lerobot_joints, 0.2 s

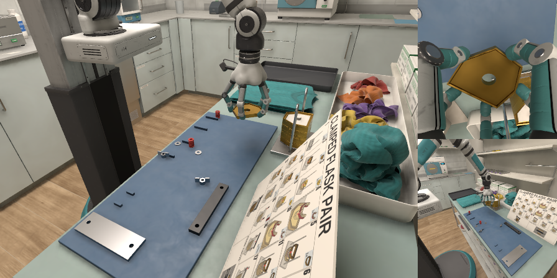R joints 5 40 103 -1 36 -17, 593 -46 142, 1 -1 -100, 98 22 1, 85, tips 0 -50 146, 49 -16 146, 31 41 146, -32 38 146, -49 -13 146. Torso joints 730. Base. Camera 739 -759 496, -31 78 -54, 94 35 -4
{"j1.pos": 4.8, "j2.pos": 40.3, "j3.pos": 103.2, "j4.pos": -1.0, "j5.pos": 35.6, "j6.pos": -16.7, "grip.pos": 54, "thumb_x.pos": 0.0, "thumb_y.pos": -50.0, "thumb_z.pos": 146.2, "index_x.pos": 48.7, "index_y.pos": -16.0, "index_z.pos": 146.3, "middle_x.pos": 30.8, "middle_y.pos": 40.9, "middle_z.pos": 146.3, "ring_x.pos": -31.7, "ring_y.pos": 38.3, "ring_z.pos": 146.0, "little_x.pos": -48.7, "little_y.pos": -13.0, "little_z.pos": 146.1, "t1.pos": 730.0, "forward.pos": 0.0, "left.pos": 0.0, "turn_left.pos": 0.0}

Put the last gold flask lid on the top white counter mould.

{"j1.pos": 1.2, "j2.pos": 41.7, "j3.pos": 97.5, "j4.pos": -1.2, "j5.pos": 39.5, "j6.pos": -37.3, "grip.pos": 44, "thumb_x.pos": 0.0, "thumb_y.pos": -27.7, "thumb_z.pos": 139.5, "index_x.pos": 17.2, "index_y.pos": -6.5, "index_z.pos": 136.2, "middle_x.pos": 3.8, "middle_y.pos": 19.9, "middle_z.pos": 135.3, "ring_x.pos": -0.7, "ring_y.pos": 28.8, "ring_z.pos": 137.0, "little_x.pos": -15.7, "little_y.pos": -22.5, "little_z.pos": 136.1, "t1.pos": 730.1, "forward.pos": 0.0, "left.pos": 0.0, "turn_left.pos": 0.0}
